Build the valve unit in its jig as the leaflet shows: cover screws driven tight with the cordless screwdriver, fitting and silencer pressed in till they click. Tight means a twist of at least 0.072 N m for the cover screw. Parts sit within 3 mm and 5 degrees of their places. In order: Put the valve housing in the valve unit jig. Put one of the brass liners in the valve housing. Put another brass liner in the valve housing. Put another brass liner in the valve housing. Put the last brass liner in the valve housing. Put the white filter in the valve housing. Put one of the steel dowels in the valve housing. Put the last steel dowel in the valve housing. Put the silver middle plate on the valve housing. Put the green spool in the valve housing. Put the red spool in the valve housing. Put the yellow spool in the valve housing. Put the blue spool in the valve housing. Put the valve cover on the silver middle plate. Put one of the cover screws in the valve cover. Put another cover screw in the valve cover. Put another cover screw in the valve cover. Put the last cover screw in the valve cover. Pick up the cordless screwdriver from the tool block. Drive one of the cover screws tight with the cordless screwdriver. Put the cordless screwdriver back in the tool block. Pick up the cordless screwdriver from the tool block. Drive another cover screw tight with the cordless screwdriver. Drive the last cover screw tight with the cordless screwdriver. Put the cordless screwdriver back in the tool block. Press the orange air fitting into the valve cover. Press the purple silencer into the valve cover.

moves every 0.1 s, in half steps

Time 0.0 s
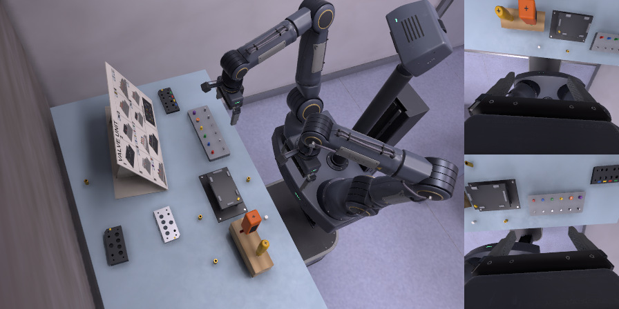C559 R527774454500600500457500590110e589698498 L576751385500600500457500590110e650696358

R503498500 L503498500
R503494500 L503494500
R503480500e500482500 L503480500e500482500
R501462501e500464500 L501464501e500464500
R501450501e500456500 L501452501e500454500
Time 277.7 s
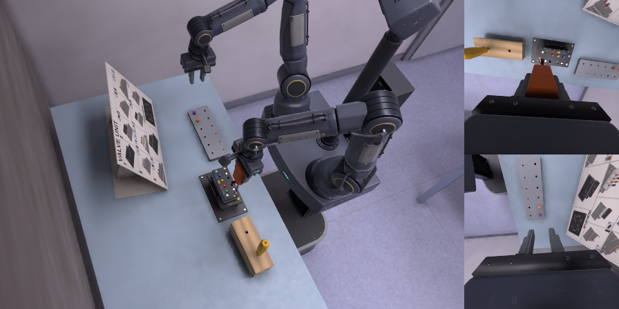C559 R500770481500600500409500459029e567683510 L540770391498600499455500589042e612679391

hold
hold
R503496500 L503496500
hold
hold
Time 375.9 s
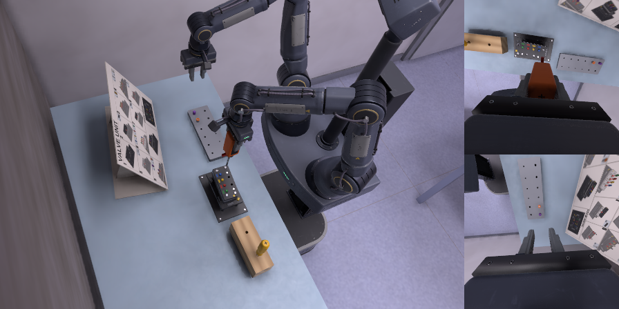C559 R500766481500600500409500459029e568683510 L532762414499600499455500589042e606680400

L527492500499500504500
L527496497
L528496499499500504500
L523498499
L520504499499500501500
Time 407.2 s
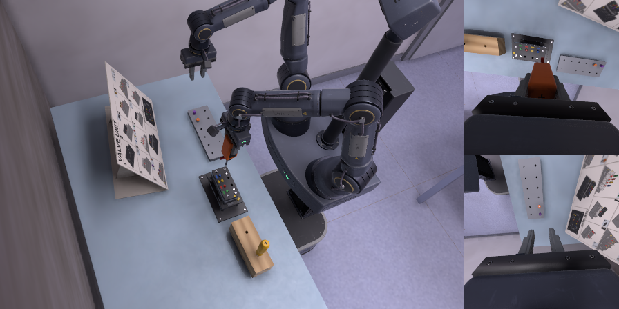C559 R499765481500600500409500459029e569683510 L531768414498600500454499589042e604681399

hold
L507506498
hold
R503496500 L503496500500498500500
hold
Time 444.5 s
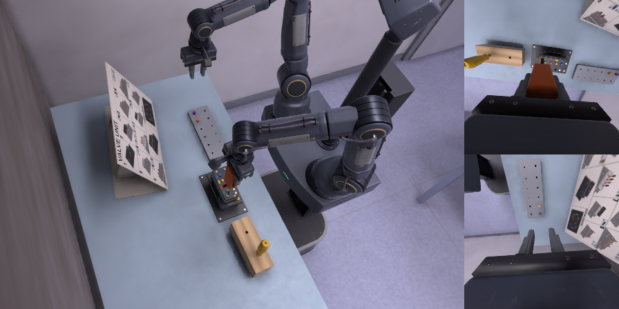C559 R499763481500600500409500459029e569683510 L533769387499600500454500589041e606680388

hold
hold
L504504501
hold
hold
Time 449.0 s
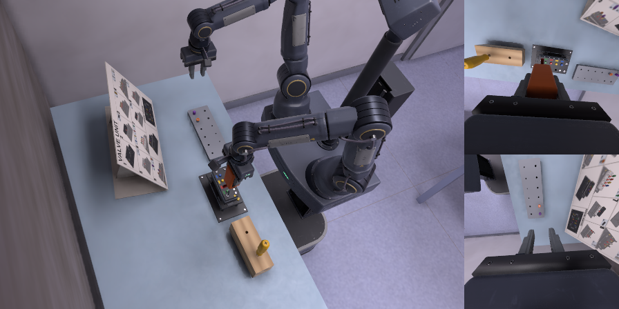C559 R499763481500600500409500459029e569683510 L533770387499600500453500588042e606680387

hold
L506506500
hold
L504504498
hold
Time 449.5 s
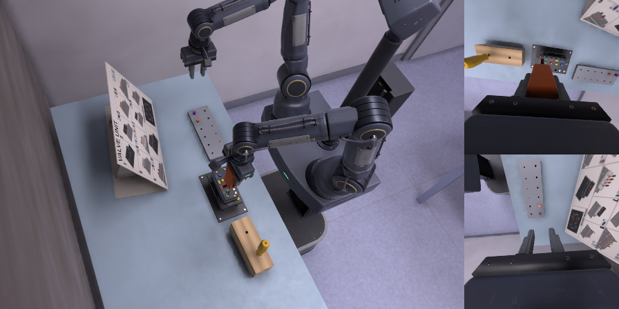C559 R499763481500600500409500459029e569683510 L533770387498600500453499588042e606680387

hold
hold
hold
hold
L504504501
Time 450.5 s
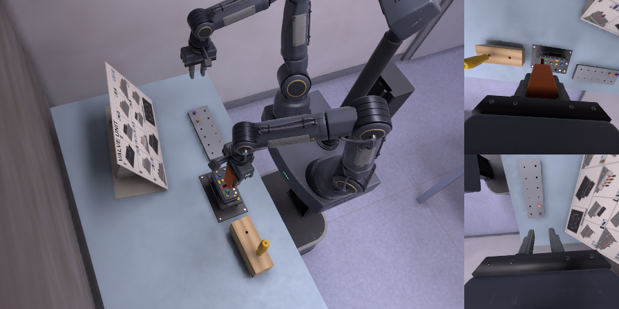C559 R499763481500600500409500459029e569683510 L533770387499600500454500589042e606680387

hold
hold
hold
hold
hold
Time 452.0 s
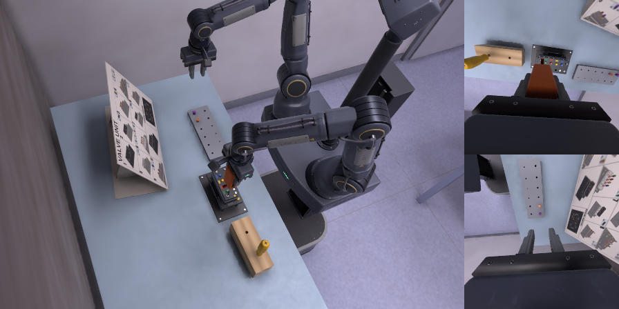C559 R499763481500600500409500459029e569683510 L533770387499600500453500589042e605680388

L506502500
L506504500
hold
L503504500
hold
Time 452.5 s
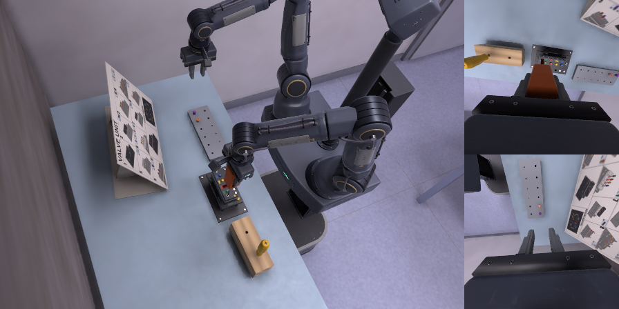C559 R499763481500600500409500459029e569683510 L533770387499600500453499588042e606680387

hold
hold
hold
hold
hold
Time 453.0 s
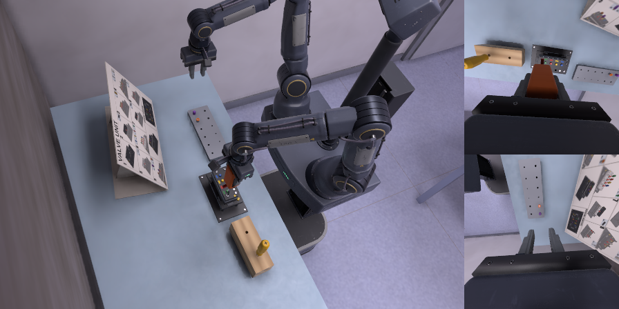C559 R499763481500600500409500459029e569683510 L533770387499600500454500589042e605680388

hold
hold
hold
hold
hold
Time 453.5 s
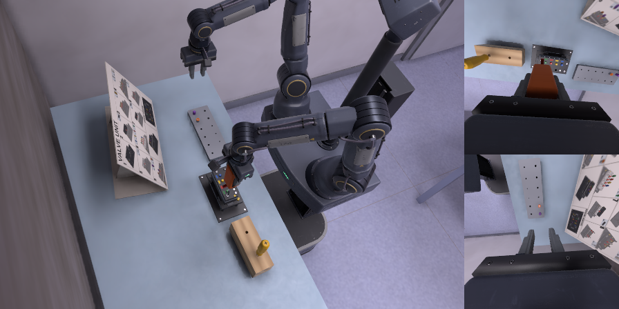C559 R499763481500600500409500459029e569683510 L533770387499600500454500589042e605680388

hold
hold
hold
L503506500
hold
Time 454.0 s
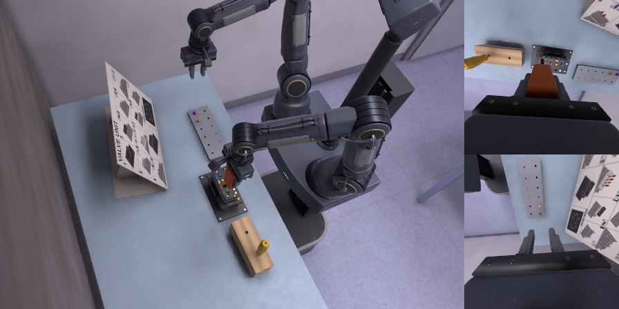C559 R500763481500600500409500459029e569683510 L533770387499600500454499589042e605680387

hold
hold
hold
L504504501
hold
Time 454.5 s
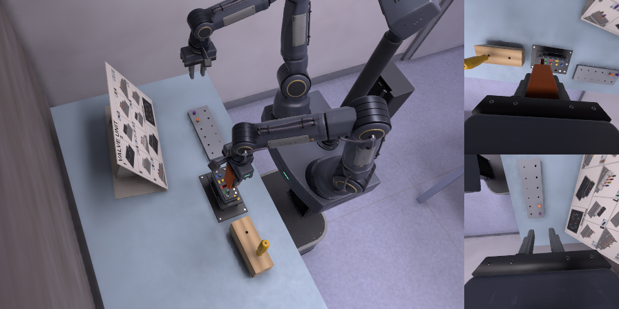C559 R499763481500600500409500459029e569683510 L533770387499600500454500589042e605680388

hold
L503504500
L503504500
hold
hold
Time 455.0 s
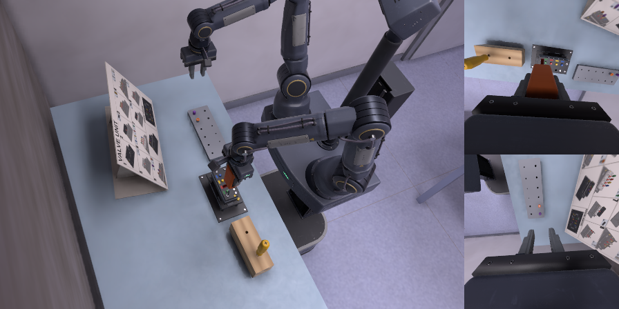C559 R499763481500600500409500459029e569683510 L533771387499600500454500589042e605680388

hold
hold
hold
hold
hold
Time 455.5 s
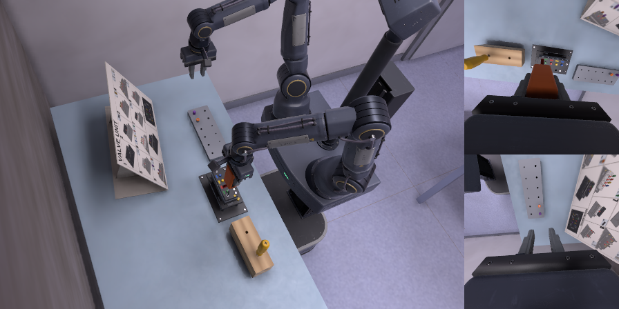C559 R499763481500600500409500459029e569683510 L533771387499600500454500589042e605680388

L503504500
hold
hold
L504504501
L504504501
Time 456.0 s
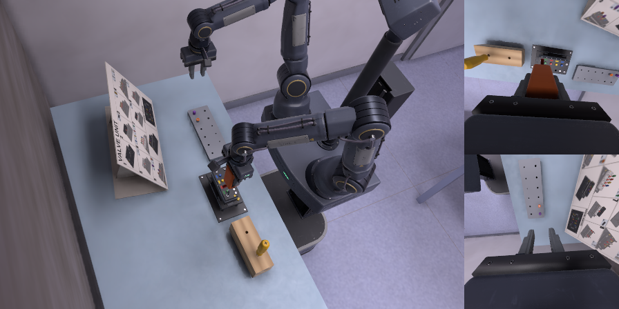C559 R499763481500600500409500459029e569683510 L533771387499600500453500588042e605680388

hold
hold
hold
hold
hold
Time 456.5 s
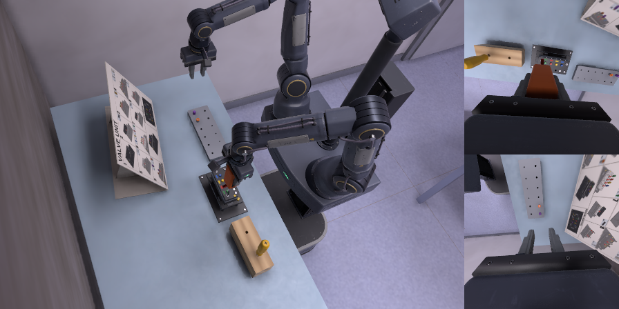C559 R499763481500600500409500459029e569683510 L533770387499600500454500589042e605680388

hold
L506504500
hold
hold
L504506501
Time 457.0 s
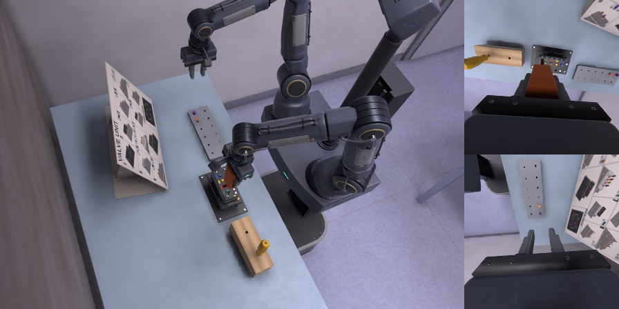C559 R500763481500600500409500459029e569683510 L533771387498600500454499589042e605680387

hold
hold
hold
hold
hold
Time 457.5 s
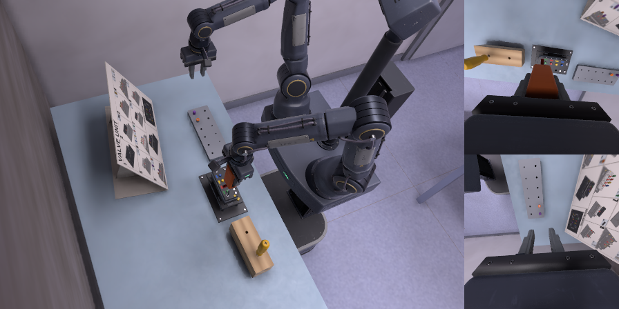C559 R499763481500600500409500459029e569683510 L533771387498600500454500589042e605680388

hold
hold
hold
hold
hold
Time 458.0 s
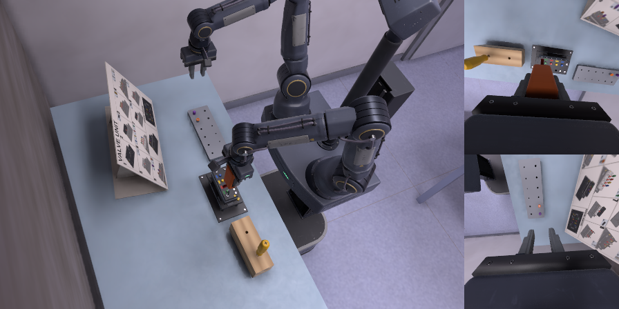C559 R499763481500600500409500459029e569683510 L533771387498600500454500589042e605680388

hold
hold
hold
hold
hold
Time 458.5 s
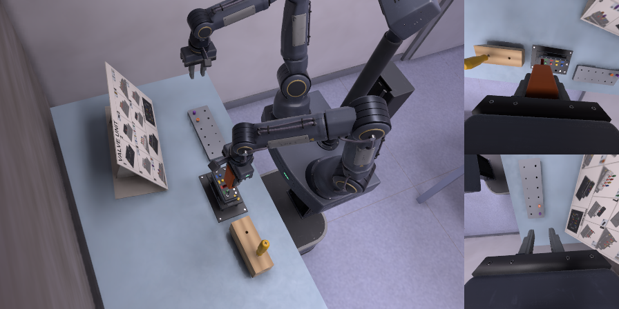C559 R499763481500600500409500459029e569683510 L533771387498600500453500588042e605680388

L506504500
hold
hold
hold
hold
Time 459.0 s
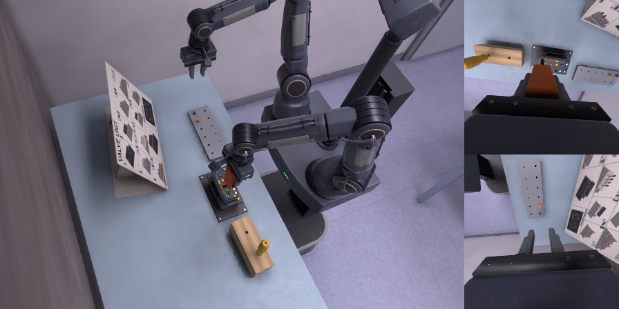C559 R499763481500600500409500459029e569683510 L533771387498600500453500588042e605680387

hold
hold
hold
hold
hold
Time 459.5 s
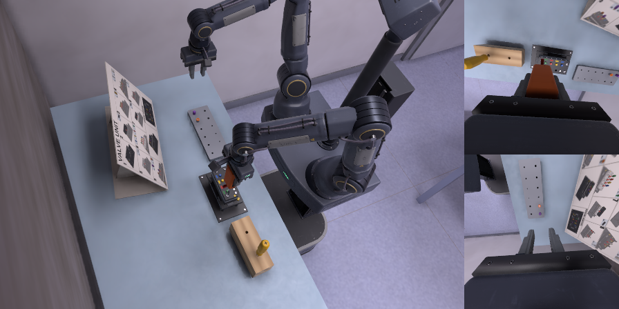C559 R500763481500600500409500459029e569683510 L533771387498600500454499589042e605680387

hold
hold
hold
hold
hold
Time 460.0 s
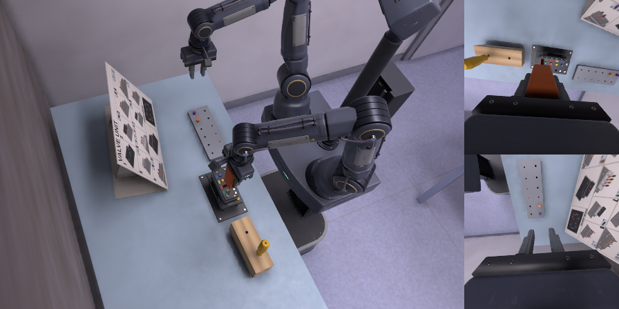C559 R500763481500600500409500459029e569683510 L533771387498600500454499589042e605680387

L504504501
hold
L504504501
hold
hold
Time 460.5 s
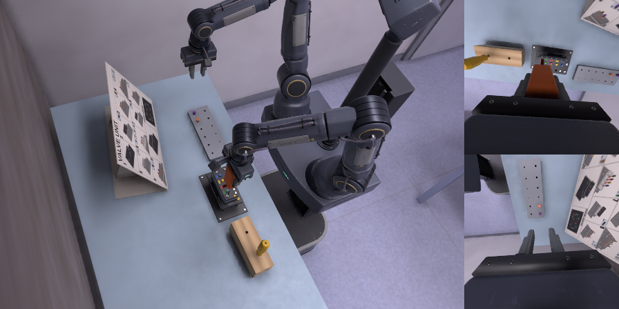C559 R500763481500600500409500459029e569683510 L533771387498600500454500589042e605680388

hold
hold
hold
hold
hold
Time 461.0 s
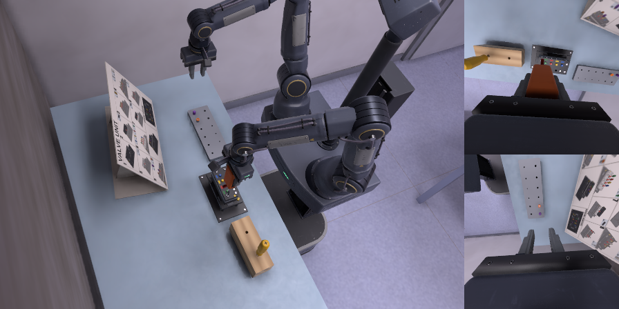C559 R499763481500600500409500459029e569683510 L533771387498600500454500589042e605680388

hold
hold
hold
L506504500
hold
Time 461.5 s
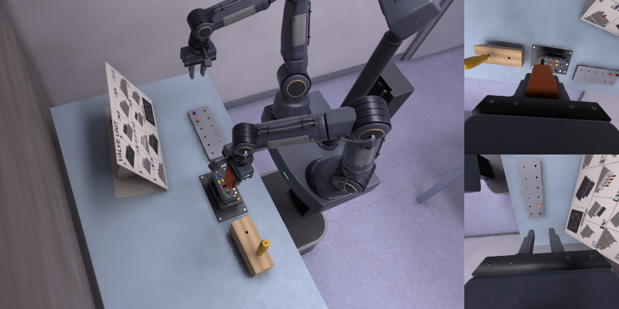C559 R499763481500600500409500459029e569683510 L533771387498600500453499588042e605680388

hold
L504504501
L501506501501500496500
hold
L504504501
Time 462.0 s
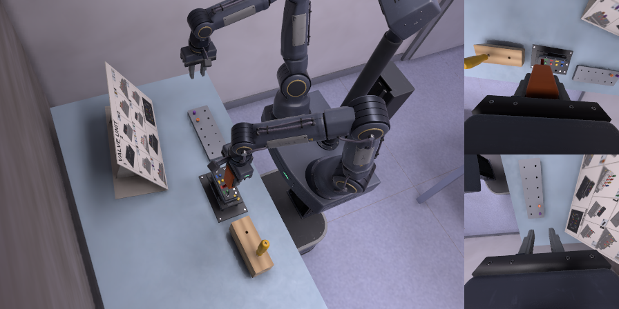C559 R499763481500600500409500459029e569683510 L533771387499600500453500588042e605681388

hold
L504506498
hold
hold
hold
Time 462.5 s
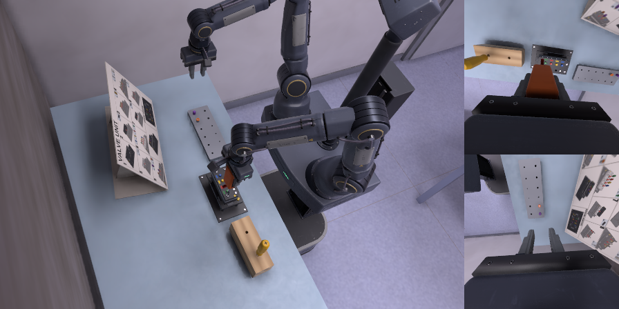C559 R499763481500600500409500459029e569683510 L533771387499600500454500589042e605681388

hold
L504504501
L504504501
L501504501
hold
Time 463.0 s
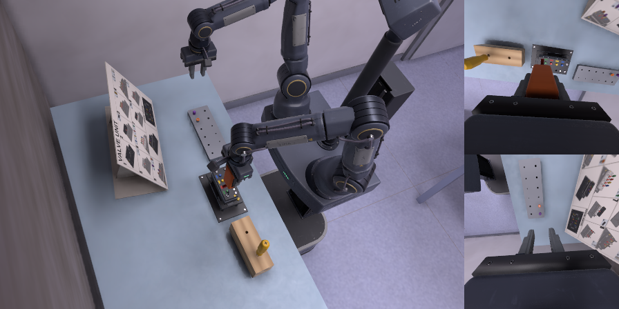C559 R500763481500600500409500459029e569683510 L533771387500600500454500589042e604681388

hold
L504504501
hold
hold
hold
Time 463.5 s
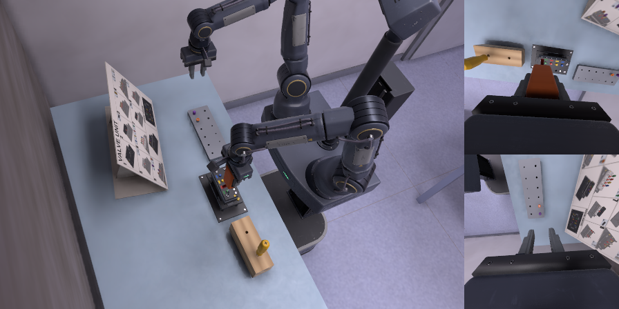C559 R499763481500600500409500459029e569683510 L533771387500600500454500589042e604681388

hold
hold
hold
hold
hold
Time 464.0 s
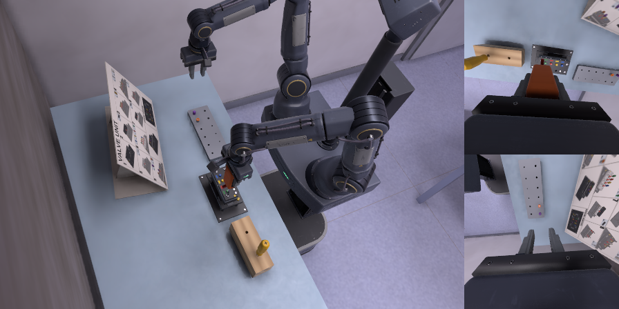C559 R499763481500600500409500459029e569683510 L533771387499600500453500588042e604681388

hold
hold
hold
L503502500
hold
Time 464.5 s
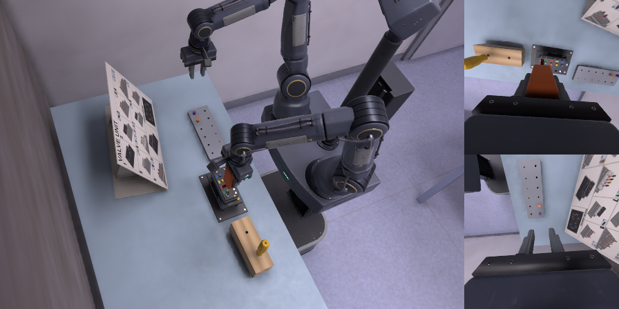C559 R499763481500600500409500459029e569683510 L533771387500600500453500588042e604681388

L504504501
hold
L503504500
hold
L503504500
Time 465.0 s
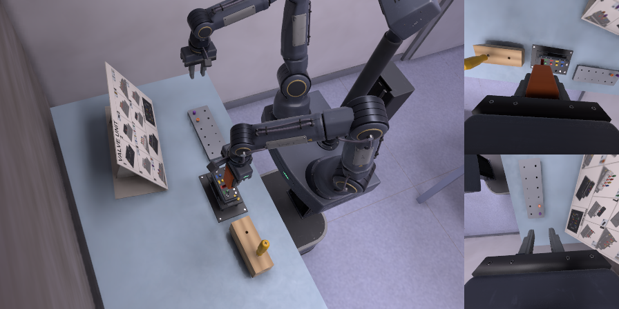C559 R499763481500600500409500459029e569683510 L533771387500600500454500589042e604681388

hold
hold
hold
hold
L504506501
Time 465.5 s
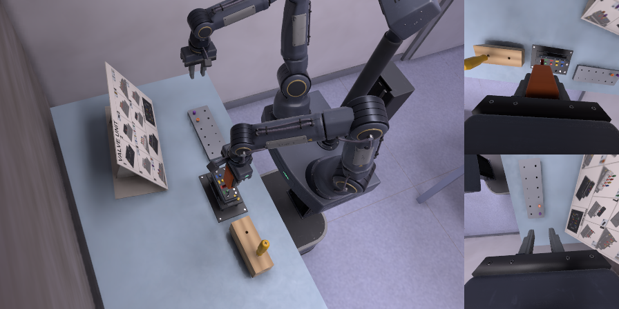C559 R499763481500600500409500459029e569683510 L533772387500600500454500589042e604681388

hold
L503504500
hold
hold
L504506501
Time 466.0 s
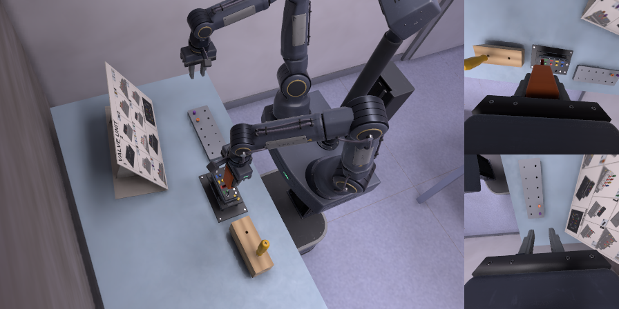C559 R499763481500600500409500459029e569683510 L533772387499600500454500589042e604681388

hold
hold
hold
hold
L503502500
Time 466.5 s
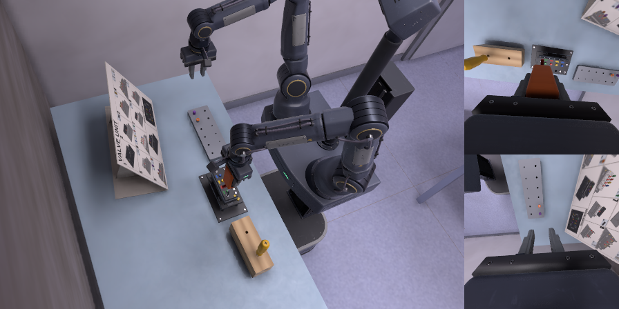C559 R499763481500600500409500459029e569683510 L533772387500600500454500589042e604681388

hold
L504504501
hold
hold
hold
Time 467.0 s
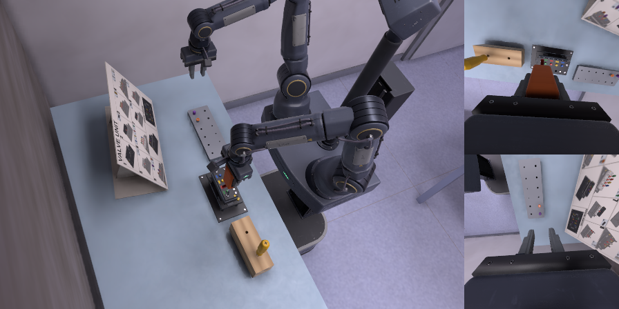C559 R499763481500600500409500459029e569683510 L533772387499600500453500588042e604681388

L503504500
hold
L504504501
L504502501
hold
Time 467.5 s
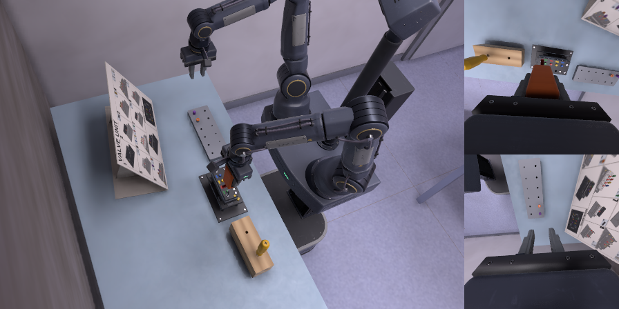C559 R499763481500600500409500459029e569683510 L533772387499600500454500589042e604681388

L503504500
hold
L506504503
hold
hold
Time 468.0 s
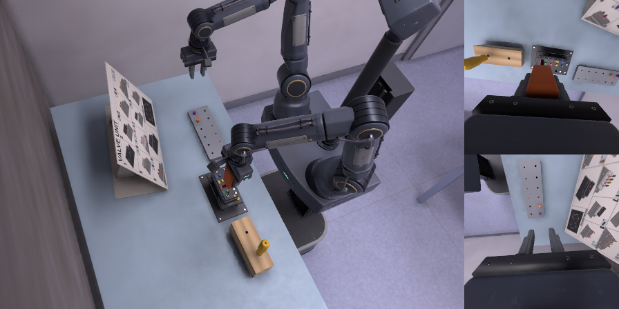C559 R500763481500600500409500459029e569683510 L533772387499600500454500589042e604681388

L507506504
L506504503
L504504501
L503504500
hold
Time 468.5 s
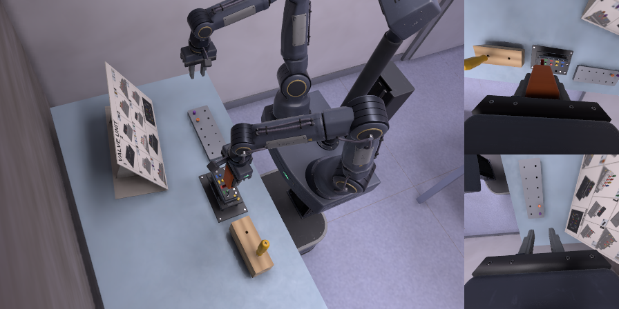C559 R499763481500600500409500459029e569683510 L533772387499600500454500589042e604681388

hold
hold
hold
hold
hold
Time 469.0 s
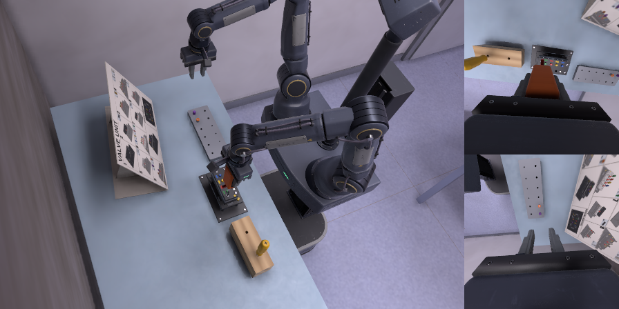C559 R499763481500600500409500459029e569683510 L533772387499600500454500589042e604681388

hold
hold
hold
hold
hold
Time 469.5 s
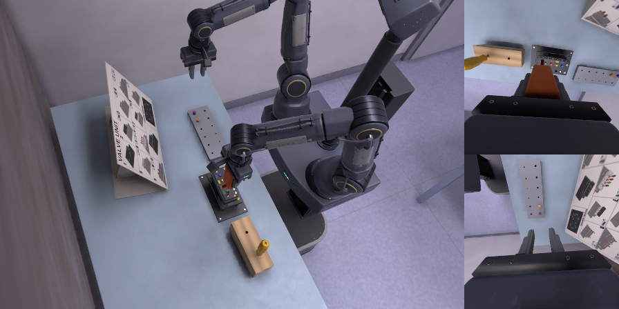C559 R499763481500600500409500459029e569683510 L533772387499600500453500588042e604681388

hold
hold
hold
hold
hold
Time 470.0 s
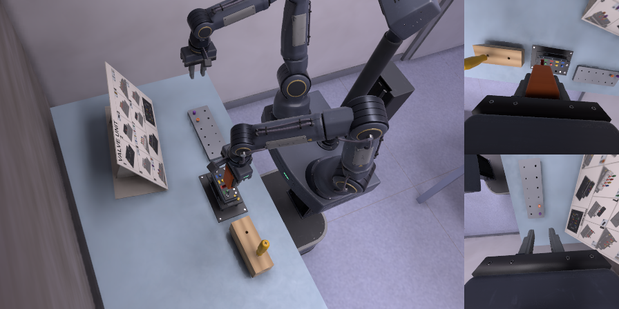C559 R499763481500600500409500459029e569683510 L533772387499600500453500588042e604681388

hold
hold
hold
hold
L504504501
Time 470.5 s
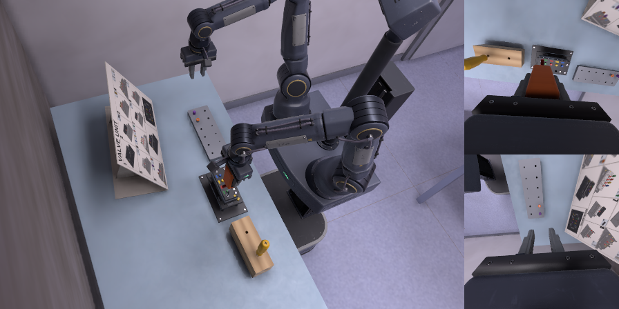C559 R500763481500600500409500459029e569683510 L533772387499600500454500589042e604681388

hold
hold
hold
hold
hold
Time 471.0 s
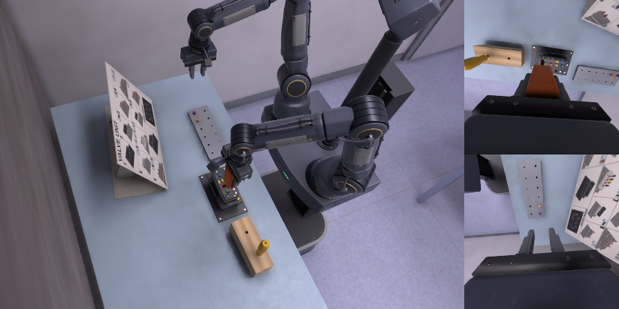C559 R500763481500600500409500459029e569683510 L533772387499600500454500589042e604681388

hold
hold
hold
hold
hold
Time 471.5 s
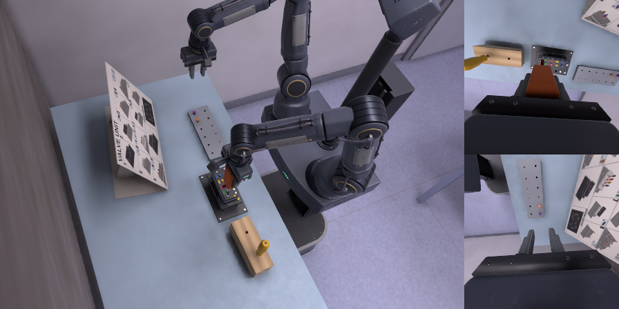C559 R499763481500600500409500459029e569683510 L533772387499600500454500589042e604681388

hold
hold
L504504501
hold
hold
